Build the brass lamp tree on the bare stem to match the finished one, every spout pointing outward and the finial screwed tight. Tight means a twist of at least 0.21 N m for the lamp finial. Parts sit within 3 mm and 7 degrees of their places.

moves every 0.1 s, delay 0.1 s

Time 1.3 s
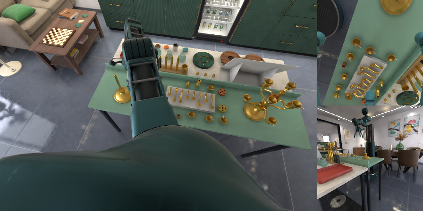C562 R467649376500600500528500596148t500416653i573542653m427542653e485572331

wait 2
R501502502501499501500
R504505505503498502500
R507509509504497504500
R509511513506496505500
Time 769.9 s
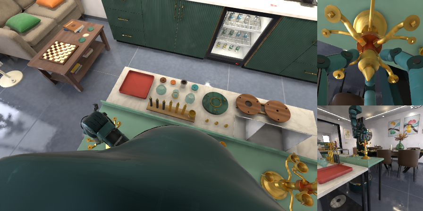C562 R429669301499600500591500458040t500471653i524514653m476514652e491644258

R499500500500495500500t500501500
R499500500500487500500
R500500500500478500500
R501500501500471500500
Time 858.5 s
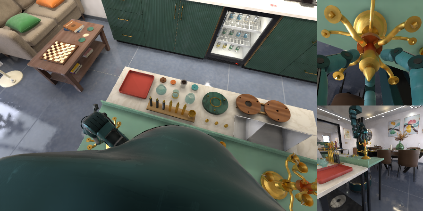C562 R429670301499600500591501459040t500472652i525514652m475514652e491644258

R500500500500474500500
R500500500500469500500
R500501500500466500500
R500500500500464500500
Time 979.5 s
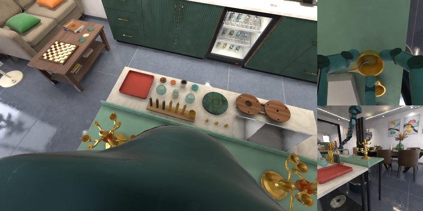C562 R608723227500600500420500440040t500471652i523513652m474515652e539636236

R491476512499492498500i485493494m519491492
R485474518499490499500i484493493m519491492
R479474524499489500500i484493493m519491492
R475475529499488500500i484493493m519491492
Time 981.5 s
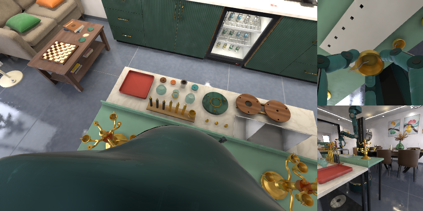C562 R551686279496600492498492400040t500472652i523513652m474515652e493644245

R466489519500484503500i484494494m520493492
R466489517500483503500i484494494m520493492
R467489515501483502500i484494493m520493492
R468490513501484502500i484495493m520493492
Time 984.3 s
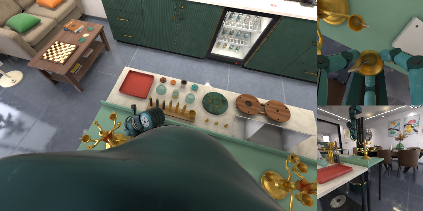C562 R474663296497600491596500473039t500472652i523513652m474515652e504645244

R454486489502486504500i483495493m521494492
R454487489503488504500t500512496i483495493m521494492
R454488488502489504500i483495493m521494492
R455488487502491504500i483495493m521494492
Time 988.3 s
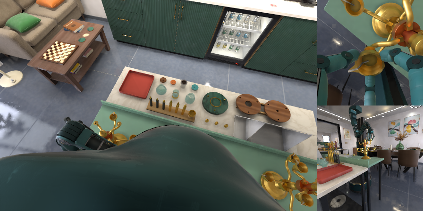C562 R412667286501600500600499492039t500472652i523513652m474515652e481641259

R500503500i482496493m522495492
R500503500i482496493m522495492
R499502500i482496493m521496492
Ri482496493m521496492
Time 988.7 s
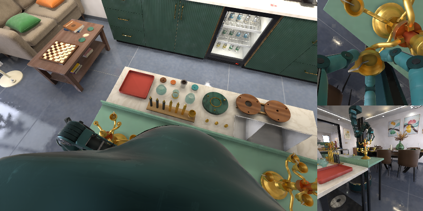C562 R412668286501600500600499492039t500472652i523513652m474515652e481641259

R500500500i481496493m522496492
Ri481496493m522496492
Ri482496493m522496492
Ri482496493m521496492
Ri482496493m521496492
R500500500i481496493m522496492
R500502499i481496493m522496492
R500503499i482496493m522496492
R501504500i482497494m522496492
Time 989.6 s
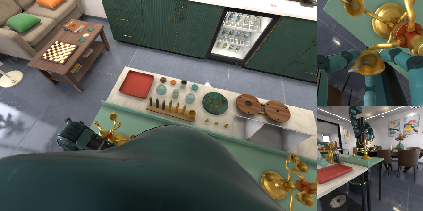C562 R411669286501600500600499492039t500472652i523513652m474515652e481641259

R500504500i482496493m522496492
R500504500i481496493m521496492
R499502500i481496493m522496492
R500502500i482496493m521496492
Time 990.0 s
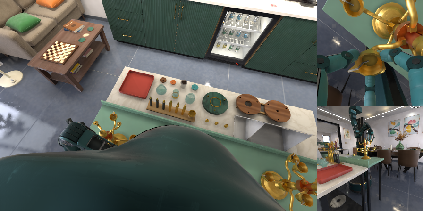C562 R411671286501600500600499492039t500472652i523513652m474515652e482642258

Ri482496493m521496492
Ri482496493m521496492
Ri483497494m521496492
Ri483497494m521496492
Ri483497494m521496492
R500501500i483497494m521496492
R500499501i483497494m521496492
R500498501i483497494m521496492
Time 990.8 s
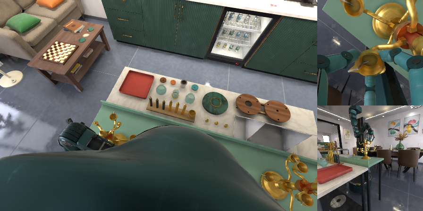C562 R411671286501600501600499492039t500472652i523513652m474515652e482642258

R500497500i482496493m521496492
Ri482496493m521496492
Ri482496493m521496492
Ri482496493m521496492
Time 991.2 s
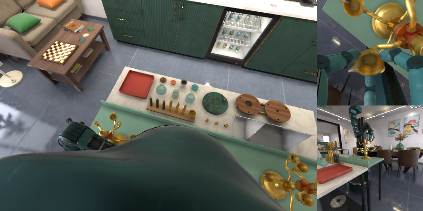C562 R412670286501600500600499492039t500472652i523513652m474515652e482642258

R500499500i482496493m521496492
Ri482496493m521496492
Ri482496493m521496492
Ri482496493m521496492
R500500500t500506498i491498497m511498497
R500501500t500501500i499500500m501500500
Rt500499500i501500500m499500500
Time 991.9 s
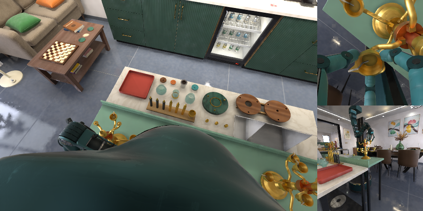C562 R411670286501600500600499492041t500471652i523513652m474515653e482642259

Rt500498500i501501500m499501500
Rt500498500i502501500m499501500
Rt500497500i502501500m498501500
Rt500495500i506503500m496502500
Rt500496500m497501500
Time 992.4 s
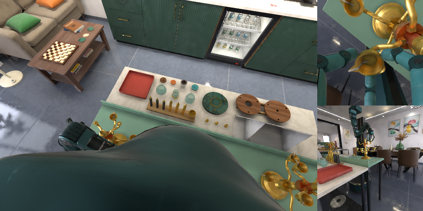C562 R411670286501600500600499492047t500468652i526515653m471517653e482642259

hold
Ri502501500
hold
R500497500
R500492500
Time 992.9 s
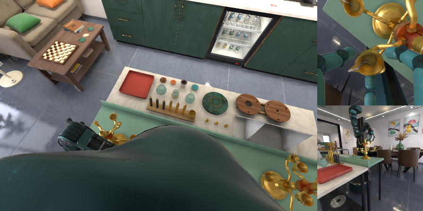C562 R411670286501600500600499492054t500464652i531518653m469518653e482642259

R500486500
R501484499
R502483499500499501500
R502484500500497502500
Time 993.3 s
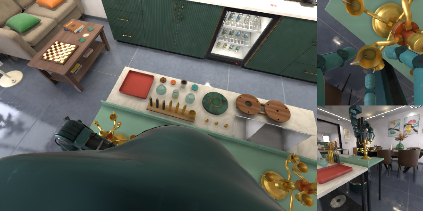C562 R412665286501600500600499492055t500464652i531518653m469518653e480641259

R504482502499495505500
R508479504499493507500
R516477508501492509500
R525475512502491510500
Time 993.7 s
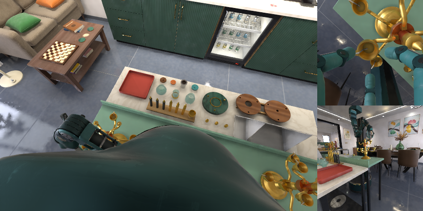C562 R414657287493600500600507500055t500464652i531518653m469518653e480641261

R535479516503493509500
R543487519503495505500
R548498520503498502500
R549507518502501499500
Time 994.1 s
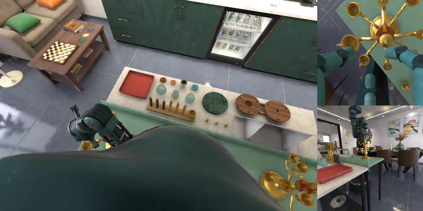C562 R428649294481598503598518510055t500464652i531518653m469518653e488643261

R549514515501504497500
R548518513500505495500
R548520511499506495500
R548521510499507494500
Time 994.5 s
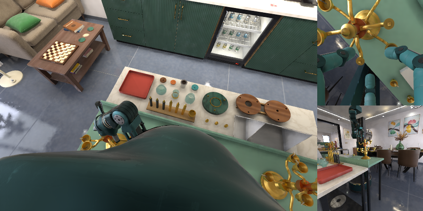C562 R448655300485599505599515505055t500464652i531518653m469518653e498644256

R548521509500508494500
R547521507499509494500
R547522505499509493500
R547523503499509493500
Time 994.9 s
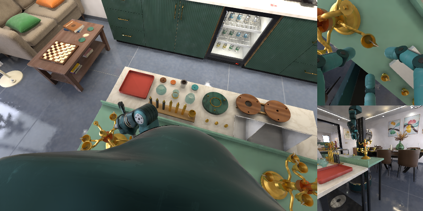C562 R468664303492600505599508493055t500464652i531518653m469518653e503645247

R548524500500509493500
R548525497500509492500
R548525495499509491500
R547524495499508491500
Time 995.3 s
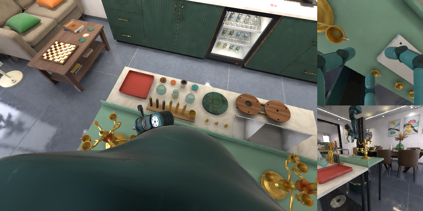C562 R488673303502600505598499481055t500464652i531518653m469518653e503644238

R546523494500507491500
R546523492500506491500
R546523489499505490500
R546523487498504490500
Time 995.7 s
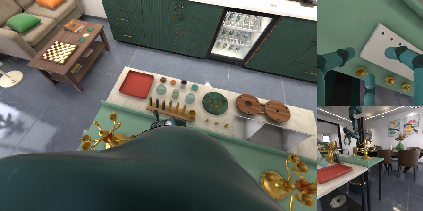C562 R507683300513599503595488472055t500464652i531518653m469518653e499643233

R546522485498502490500
R546521483498500489500
R546521480498499489500
R544520479497497489500
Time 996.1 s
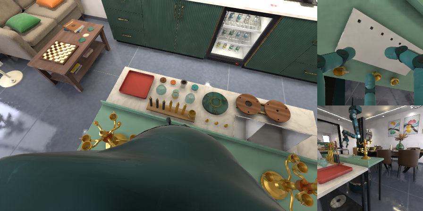C562 R526692293526597501592475470055t500464652i531518653m469518653e493643232

R543518476495495489500
R542516474494493489500
R541516471493491490500
R541515469492488491500
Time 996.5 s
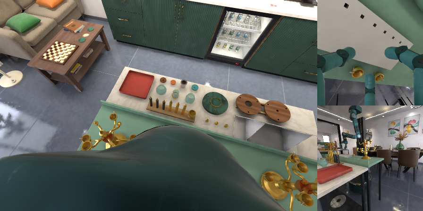C562 R544699283539592498590462479055t500464652i531518653m469518653e490643235

R532512475493490493500
R517506487496494496500
hold
hold
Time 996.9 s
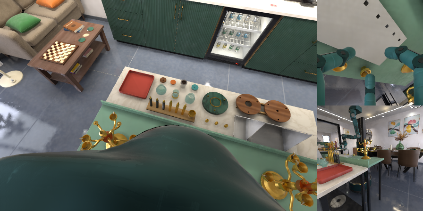C562 R554703275546589497589454492055t500464652i531518653m469518653e488643239

hold
R513504487496494498500
R526508475493488497500
R529510469491485497500
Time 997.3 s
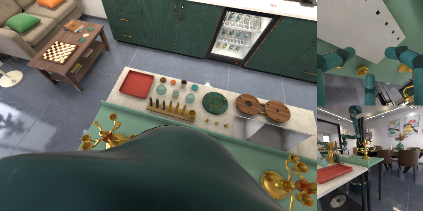C562 R558704271548588496588452499055t500464652i531518653m469518653e489643239

R526508471491484498500
R524507473491484499500
R523506475491484500500
R519506476491484501500
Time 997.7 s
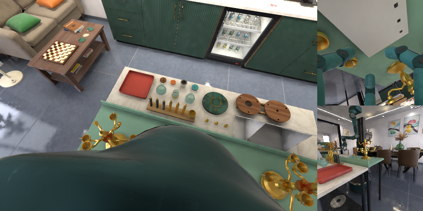C562 R568707260550586497584452524055t500464652i531518653m469518653e491644244

R517506478492483502500
R515506480492483502500
R514505481492484503500
R512504482492484504500
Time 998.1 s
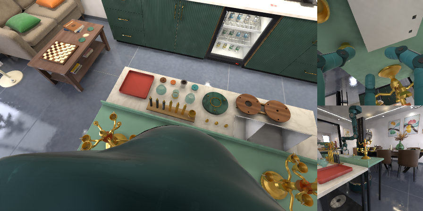C562 R575710251548588500577458549055t500464652i531518653m469518653e496645247

R511503484493484505500
R509504485494484505500
R509504486494484505500
R507505487494484506500
